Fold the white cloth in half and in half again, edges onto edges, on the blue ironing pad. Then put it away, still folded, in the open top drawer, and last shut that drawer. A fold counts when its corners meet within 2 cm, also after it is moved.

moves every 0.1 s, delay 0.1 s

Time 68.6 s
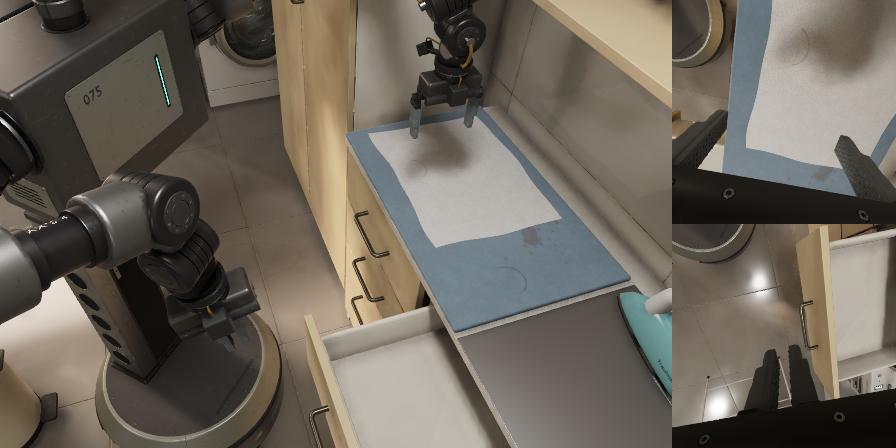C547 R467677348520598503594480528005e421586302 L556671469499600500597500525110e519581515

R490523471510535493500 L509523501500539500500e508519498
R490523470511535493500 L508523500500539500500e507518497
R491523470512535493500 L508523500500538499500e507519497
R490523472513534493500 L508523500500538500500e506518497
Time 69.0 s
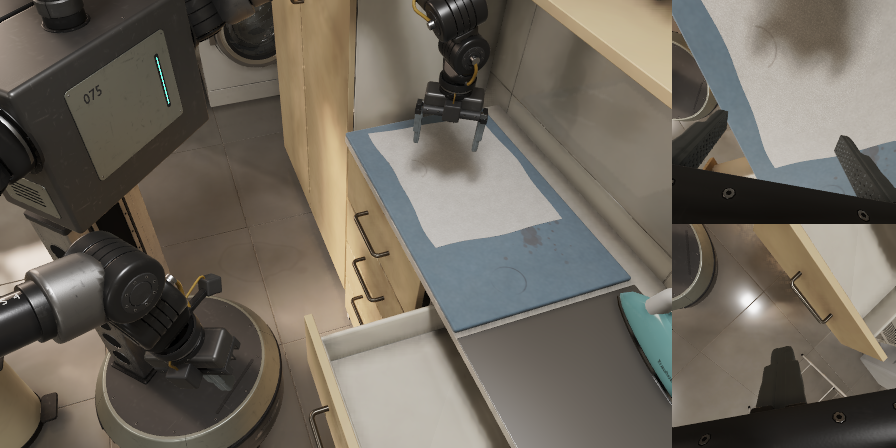C547 R463687336531595504593471478000e406599291 L559680470499600500596501472110e522588514

R491520475512530493500 L509524501500539500500e506520497
R493516479510524494500 L509526500500540500500e506520495
R495512484508518496500 L509531500499539500500e506523496
R497508490506512497500 L508535501500537499500e506527497
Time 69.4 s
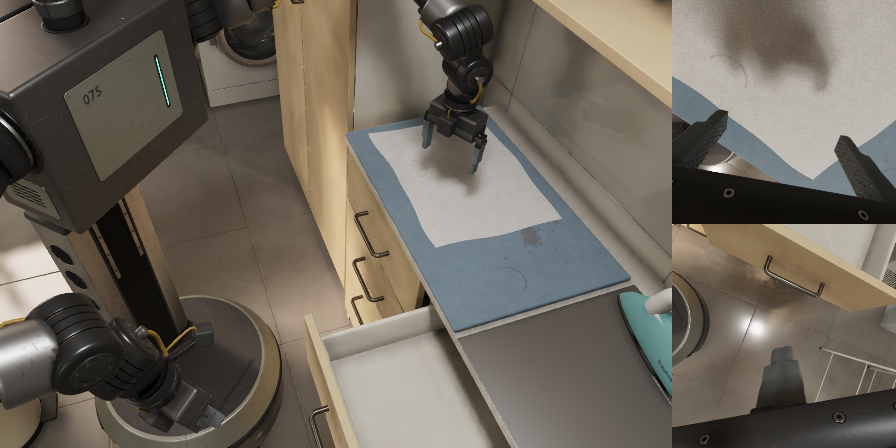C547 R460694327541591505574470440000e389610285 L563690470499600500568501426110e524596512

R499505495503506499500 L507540501500531499500e506531496
L505540501500524500500
R500500500500500500500 L503534500500514500500
L501525500
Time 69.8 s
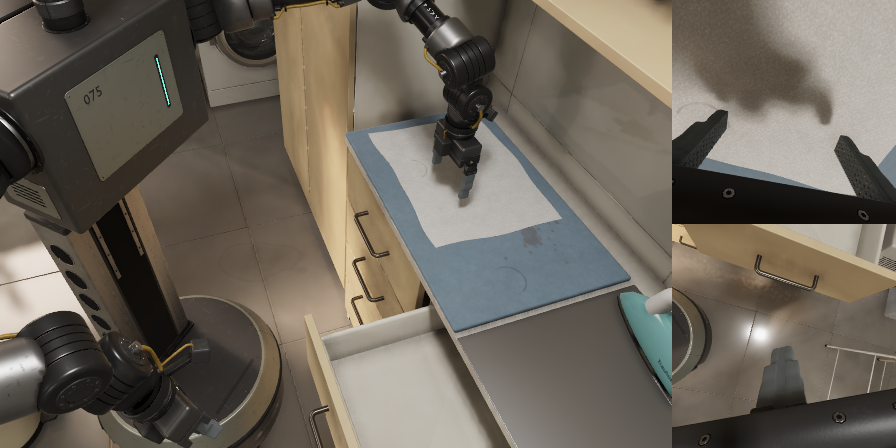C547 R459696325542590505568472433000e384612285 L565705470499600500534501406110e527607510

L500513500
hold
hold
hold
L500501500
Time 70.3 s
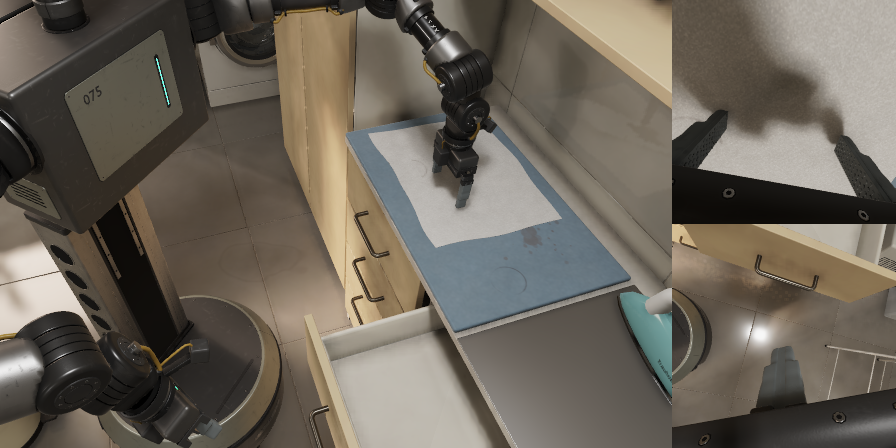C547 R459696325543590505568472433000e384613285 L566710470500600500532500405110e527612508

L500503500
L500505500
L500506500
L500506500
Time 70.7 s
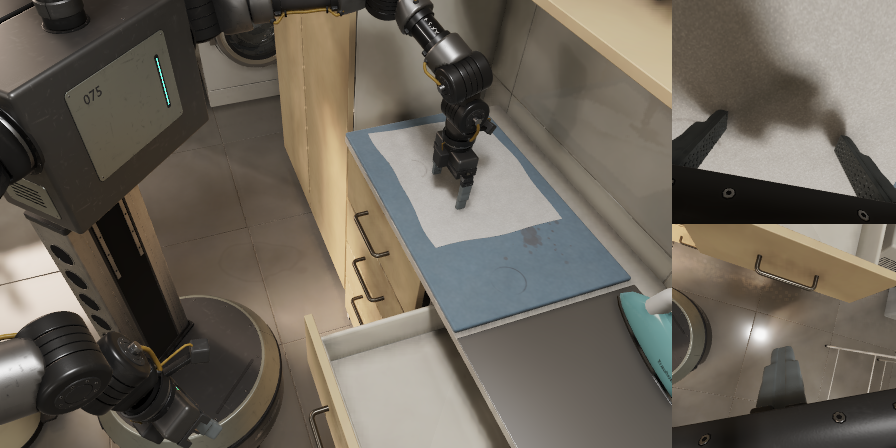C547 R459696325543590505568472433000e384613285 L566712470500600500532500405110e528612508

L500506500
L500506500e500509500
L500500500e500501499
Le500497500
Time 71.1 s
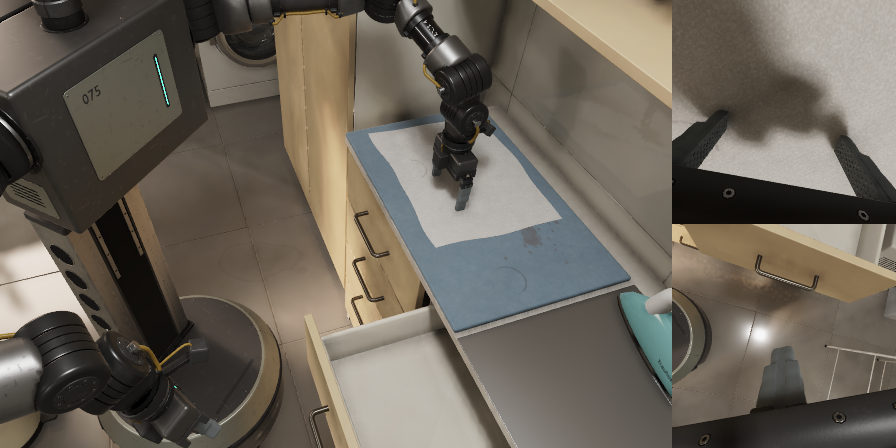C547 R459696325543590505568471433000e384612285 L566713470500600500532500405110e528614508

L500500500
hold
hold
hold
